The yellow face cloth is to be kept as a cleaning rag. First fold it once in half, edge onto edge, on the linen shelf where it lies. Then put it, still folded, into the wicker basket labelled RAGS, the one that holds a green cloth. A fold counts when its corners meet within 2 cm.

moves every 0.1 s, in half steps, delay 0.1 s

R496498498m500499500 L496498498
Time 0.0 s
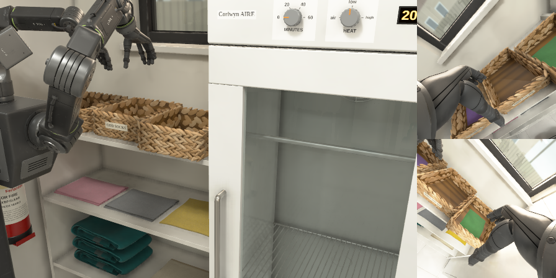C518 R444536560500600500547500588081t513490603i518589604m503590605r489590602l476588586e423529475 L401548615500600500453500412081t513510603i518411604m503410605r489410602l476412586e313509598

R497506496497500501500
R497520494496502503500
R499540488492504507500t500503501i500499501r500498500l500499501e500510491
R501562482487506511500t500509502i500495501m500498500r500496500l500497502e502514488
R504586475481506515500t500501500i500498501m500499500e504518484
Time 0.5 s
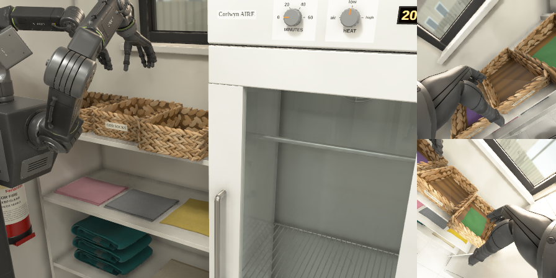C518 R444538559499600498547502588081t513490603i518589604m503589605r489590602l476588586e423530475 L401548615500600500453500412081t513510603i518411604m503410605r489410602l476412586e313509598

R504606471477508517500t500511502i500495501m500495500r500496500l500497502e509524482
R506618467475510521500t500500499i500501499m500497500r500498500l500499501e513526484
R506624464472512522500t500505501m500499500r500496500l500497501e517526486
R506626464472512522500t500513501i500498500m500497500e516524491 L496500500
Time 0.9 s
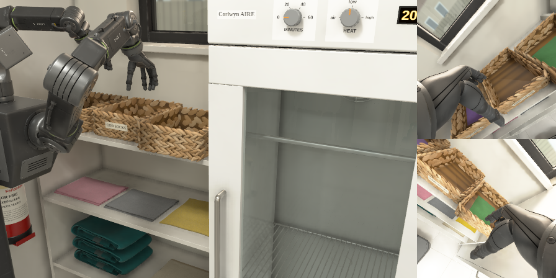C518 R446556554487598486550518584071t513499605i517580607m503585605r490584602l476584588e424534472 L401548615500600500453500412081t513510603i518411604m503410605r489410602l476412586e313509598

R506626464472512523500t500500499i500502499m500496500e517520493
R507626465474512522500t500498499i500503498m500495500r500497500l500500501e517516498
R507626465474512522500t500495499i500505498m500496500e519512503
R506628467477510522500t500500499i500499498m500496500r500497500l500499500e523510508
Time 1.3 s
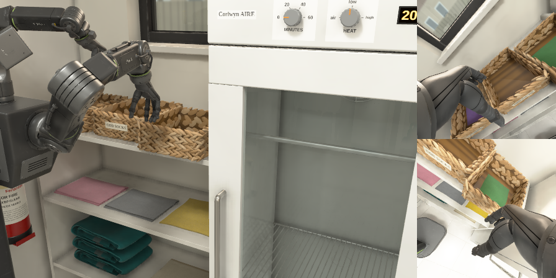C518 R447578548472592472552539576065t513502605i517578607m503581605r490581602l477579590e427538470 L401548615500600500453500412081t513510603i518411604m503410605r489410602l476412586e313509598

R505628469478510520500t500509500i500504499m500498500r500499500l500501500
R502628476483508516500t500501500i500506498m500498500r500498500l500499501
R500628484487506511500t500499500i500501499
R497628494492502507500
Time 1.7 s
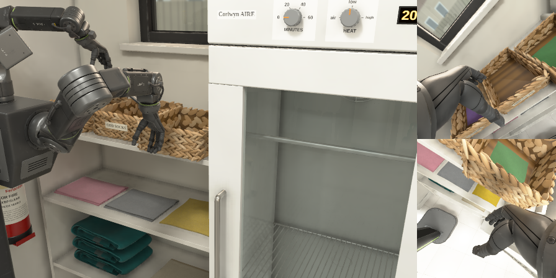C518 R448600542459583463551555567062t513505605i517582606m503578605r490578602l477580590e432539472 L401548615500600500453500412081t513510603i518411604m503410605r489410602l476412586e313509598

R496628503496500503500
R495630509500498500500i500497500
R493630512504496497500t500510500i500497500m500497500
R493630512t500499500m500499500
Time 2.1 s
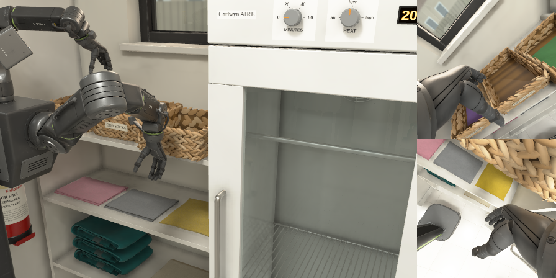C518 R448622542455580460549559564063t513502604i517579606m503577605r490577602l477578591e441544477 L401548615500600500453500412081t513510603i518411604m503410605r489410602l476412586e313509598

R494630515505496496500t500498500m500501500
R494630515505496496500m500501500
R494630515505496496500m500501500
R494630515505496496500
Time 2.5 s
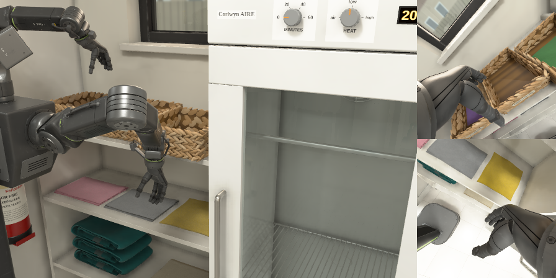C518 R448645544456581460548558566061t512503605i517576606m503576605r490577602l477578591e453554484 L401548615500600500453500412081t513510603i518411604m503410605r489410602l476412586e313509598

R495630513505496496500
R495622513
R496610512504496497500
R497588510
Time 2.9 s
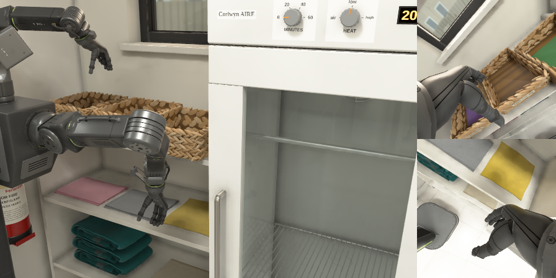C518 R447667547458582460546557568061t513502605i517576606m503577605r490577602l477578591e461571489 L401548615500600500453500412081t513510603i518411604m503410605r489410602l476412586e313509598

R498564508504498497500
R499540506
hold
hold
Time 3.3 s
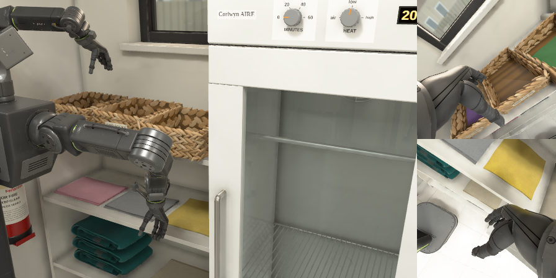C518 R447680548459582461545556570061t513502605i517576606m503577605r490577602l477578591e463582492 L401548615500600500453500412081t513510603i518411604m503410605r489410602l476412586e312509598

hold
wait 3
R496498498
R496496498
hold
